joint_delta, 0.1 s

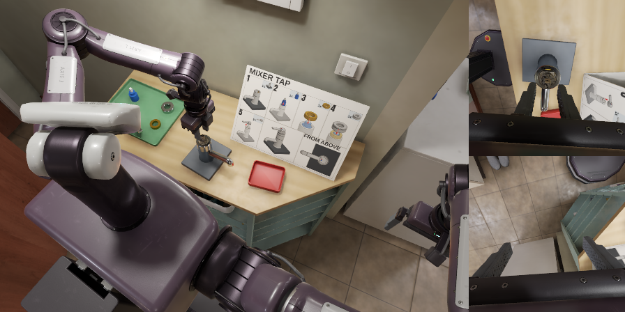R joints 2 118 -3 105 -81 27 106, 379 -484 326, 0 0 -100, 0 100 0, 110. L joints 108 42 -116 116 -72 7 71, 420 167 186, -1 0 -100, 100 -1 -1, 32. Torso joints 849. Base. Camera 12 -248 1052, 39 28 -88, 55 -84 -2

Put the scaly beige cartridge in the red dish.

R499500501500500500500500 L479497491491515480494500 B500500500
